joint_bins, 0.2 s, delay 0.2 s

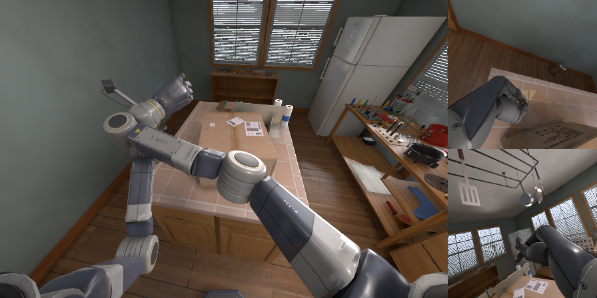R joints -39 88 -68 30 -35 -102 128, 630 135 1500, 97 -15 -20, 1 -78 62, 0, tips 37 67 109, 21 28 113, 6 45 62, -10 43 55, -22 42 51. L joints 11 36 -8 92 -12 -86 117, 637 298 1211, 81 -26 -52, 4 -87 49, 0, tips 17 -41 121, 21 -50 126, 4 -49 122, -11 -47 120, -28 -49 110. Torso joints 802. Base. Head 0 41. Camera 119 3 1671, 75 0 -66, 0 -100 0

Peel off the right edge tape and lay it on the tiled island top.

139 121 132 147 129 119 132 0 128 128 128 128 128 128 128 128 128 128 128 128 128 128 128 128 128 128 128 128 128 128 0 128 128 128 128 128 128 128 128 128 128 128 128 128 128 128 128 128 128 128 128 128
